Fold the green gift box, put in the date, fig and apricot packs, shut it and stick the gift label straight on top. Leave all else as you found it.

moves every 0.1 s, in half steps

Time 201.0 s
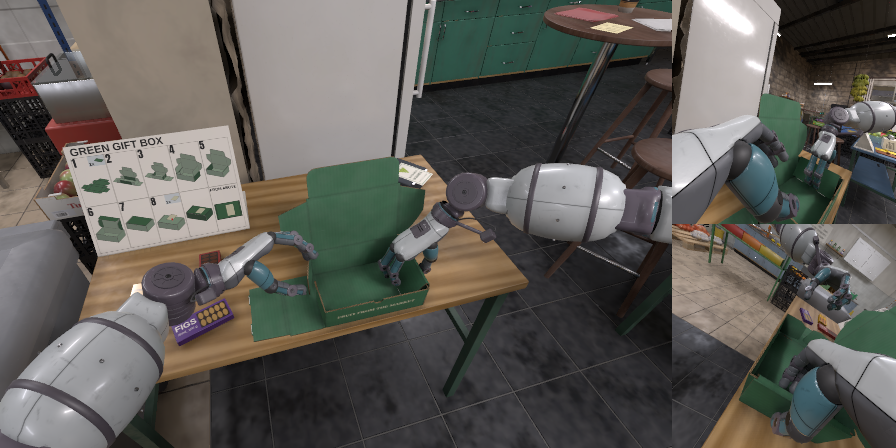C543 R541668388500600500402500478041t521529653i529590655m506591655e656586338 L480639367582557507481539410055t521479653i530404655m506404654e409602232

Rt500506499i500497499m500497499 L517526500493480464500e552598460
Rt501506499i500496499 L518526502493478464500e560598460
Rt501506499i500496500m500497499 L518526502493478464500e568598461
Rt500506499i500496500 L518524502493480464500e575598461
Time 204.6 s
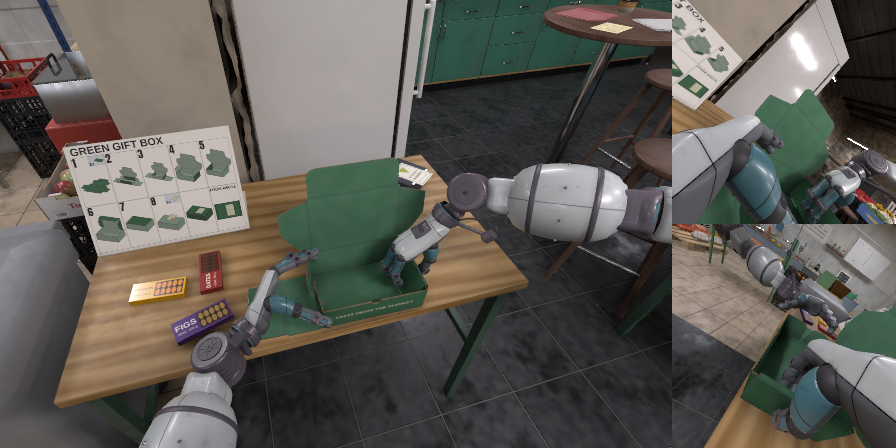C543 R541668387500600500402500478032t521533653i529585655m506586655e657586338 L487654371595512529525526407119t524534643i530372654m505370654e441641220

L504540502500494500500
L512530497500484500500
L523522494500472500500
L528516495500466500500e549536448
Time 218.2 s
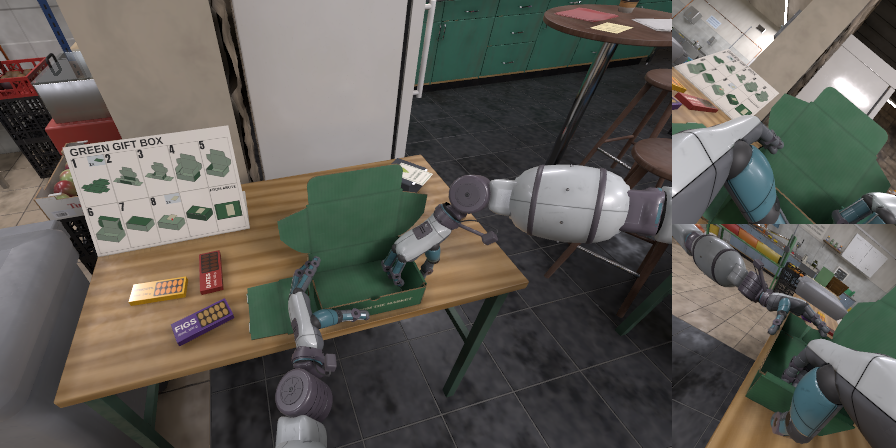C543 R542669388501600500402501481037t521529653i530587654m506587655e657585337 L496661376561513578574527438119t518539639i530372654m512375658e484662205

hold
hold
hold
hold
R497502499500498500500t500502500i500498500
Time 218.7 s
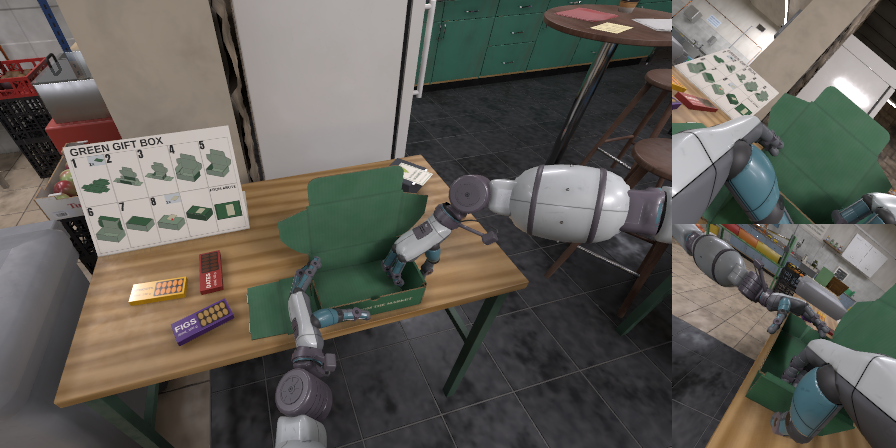C543 R542669388501600500402501481037t521529653i530587654m506587655e657585337 L496661376561512578574527438119t520540638i530372654m512378658e484662205

R497504499500496500500t500504500i500496500
R501506502 Lt498497502m493491495
R507506503t500503500i500501500 Lt495496502m490492494
R509506503t500503500 Lt494496502m489492494
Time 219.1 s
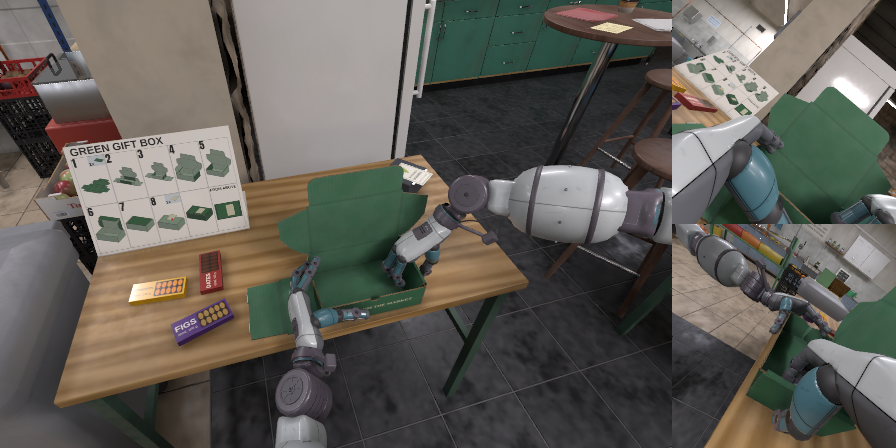C543 R543670388500600500402500479032t522533653i530585654m506586655e657586337 L496661376561512578574527438119t517537640i530372654m506369653e484662205

R509506503t500503500 Lt493495502m489492494
Rt500503500 Lt498496502m490494498
Rt500503500 Lt499498501m493499503
R500500500i500501500 Lt496501498m498508506
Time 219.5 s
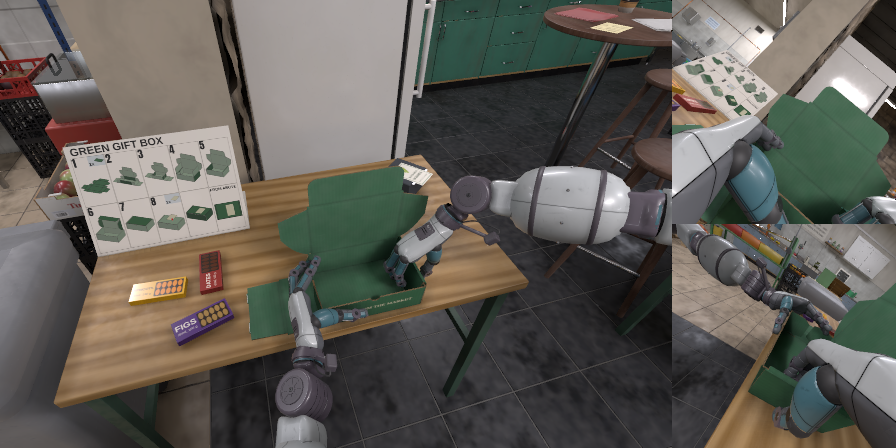C543 R544670388500600500402500479029t522537653i530586654m506586655e658586337 L496660376561513578573528438119t513533642i530372654m501361652e484662205

Rt499502500 Lt494500498m502508506
Rt499502500 Lt496500499m505511505
Rt500502500 Lt507502500m505515504
Rt500502500 Lt514503501m503515501
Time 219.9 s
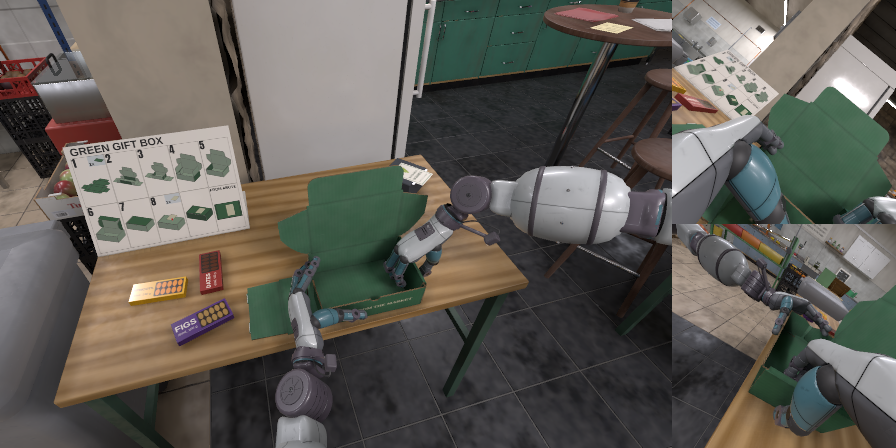C543 R544670388500600500402501479027t521539653i530587654m506587655e658586337 L496661376561513578574527438119t513535641i530372654m510375658e484662205

Rt500502500 Lt515502501m499508499
Rt500502500 Lt511503499m494496496
Rt500502500 Lt511502499m490491495
Rt500502500 Lt505503498m489488495
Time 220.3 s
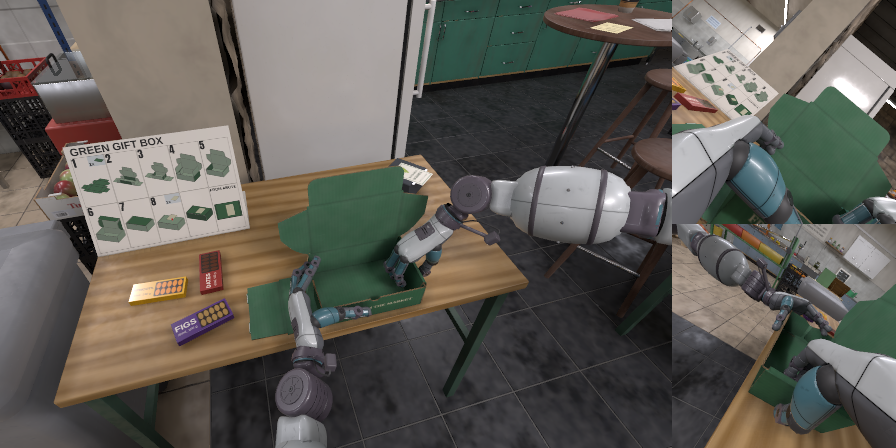C543 R544670388500600500402501479025t522542653i530587654m506587655e658586337 L496661376561512578574527438119t529538640i530372654m506371653e484662205

Rt500502500 Lt499501499m488486495
Lt495500500m490489498
Rt500502500 Lm495500503
Lm501508506
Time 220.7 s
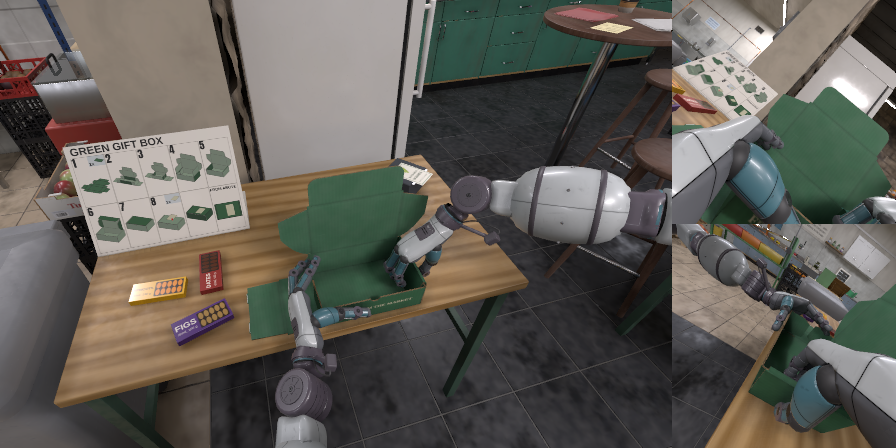C543 R544670388500600500402501479023t522544653i530587654m506587655e658586337 L496661376561513578573528438119t525538640i530372654m501359651e484662205

Rt500502500 Lt499500500m506510506
Lm508514505
Rt500502500 Lm506520503
Rt500501499i500498499m500498499 Lm501517501
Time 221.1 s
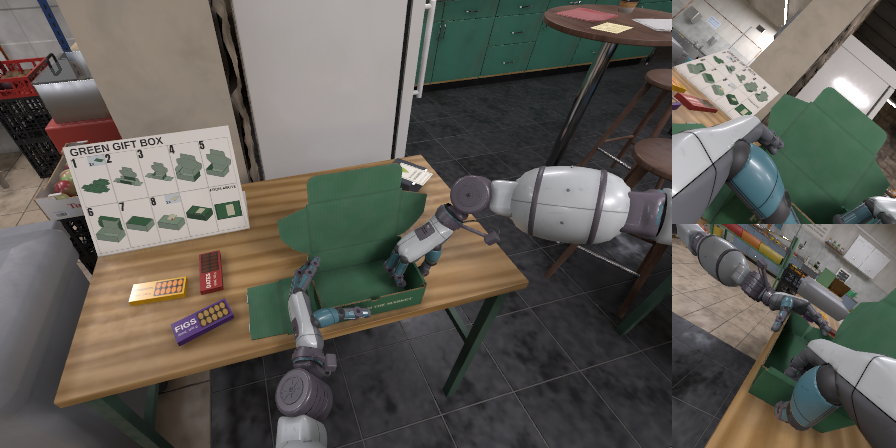C543 R544670388500600500402501479021t522545653i530587654m506587655e658586337 L496661376561513578574527438119t525538640i530372654m512377657e484662205

Rt501511496i500491498m500494498 Lm495508499
Rt502521492i500485497m500491498 Lm490497496
Rt502523491i500485497m500491498 Lm490489495
R498500501i499489497m500494498 Lm489485495
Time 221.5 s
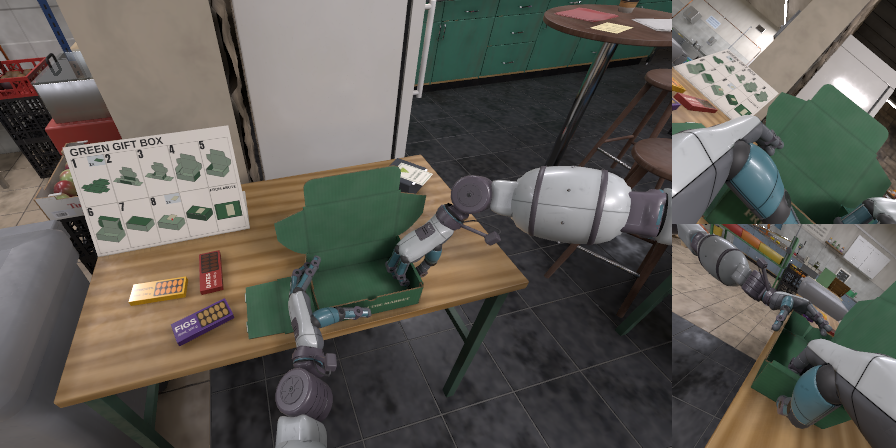C543 R544670388500600500402501479004t523554650i530578653m506580653e658586337 L496661376561513578573527438119t524538640i530372654m504372652e484662205

Ri499489496m500495498 Lm489482496
Lm493489499
Ri500488496m501494498 Lm504498503
Rt502516494 Lm509508504
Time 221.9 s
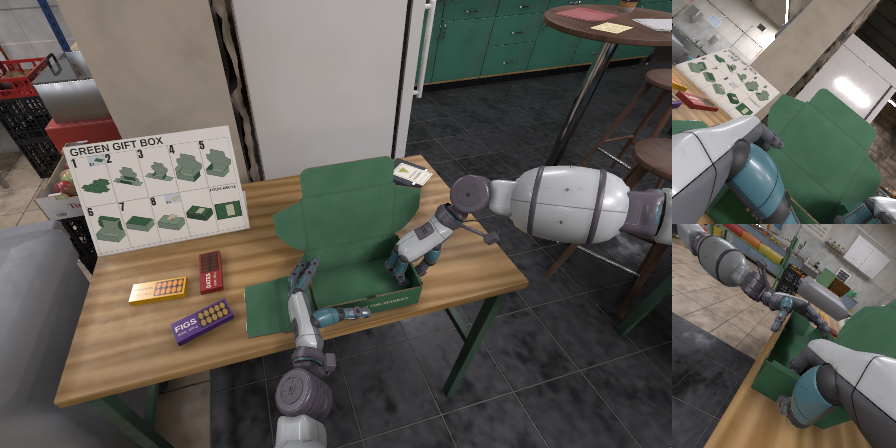C543 R544670388500600500402500479004t522554650i530578653m506580653e658586337 L496661376561512578574526438119t524538640i530372654m500360652e484662205

Lm508510503
Lm504507501
hold
Lm501502500
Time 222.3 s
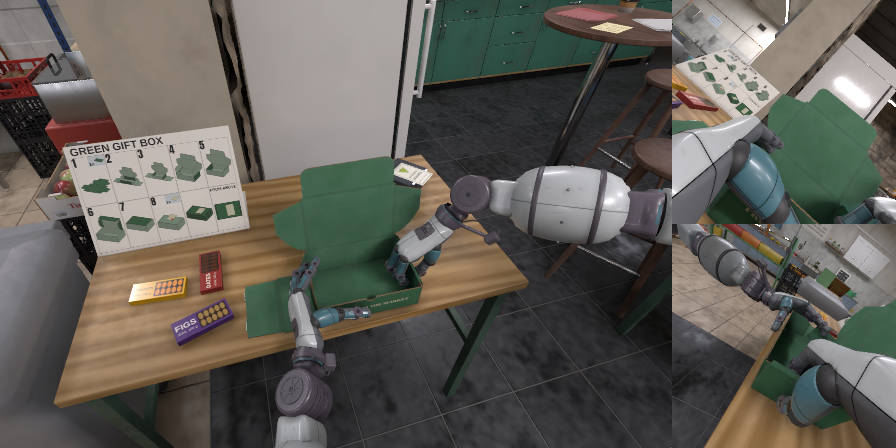C543 R544670388500600500402500479004t523555650i530578653m506580653e658586337 L496661376561512578574526438119t524538640i530372654m506369654e483662205

L500500500
R500506500 L500492500
R499510498501500497500t501516493i500487496m500493497 L502484499
R499514498501500494500 L501476497
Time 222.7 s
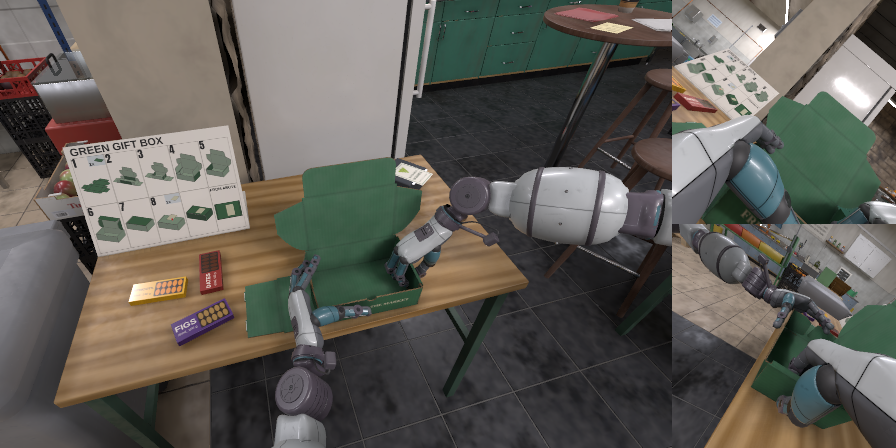C543 R544671388501600501402502479004t522555650i530578653m506579653e657586337 L496659376561512578574526438119t524538640i530372654m506370654e482662205

R497514499502500492500e487492509 L499470498
R497522499502500492500e484494508 L498468501
R499528498502500492500 L499470503
R500534500500500493500t502519492i499489497m500495499 L501478502
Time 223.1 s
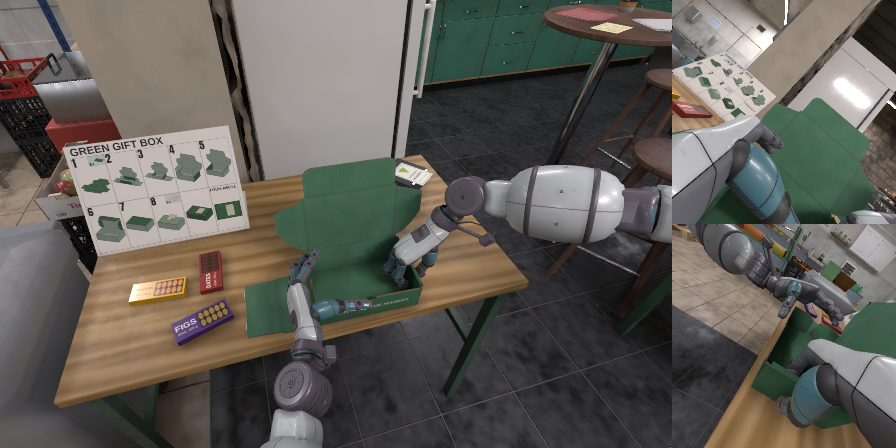C543 R543672388506600502402506479004t522553651i530577652m506578652e655585338 L496652376561512578574526438119t524538640i530372654m506370654e475659205

R502538499500500493500 L499484503
R502536499500500493500 L499492503
R500530500502500492500
R500532500
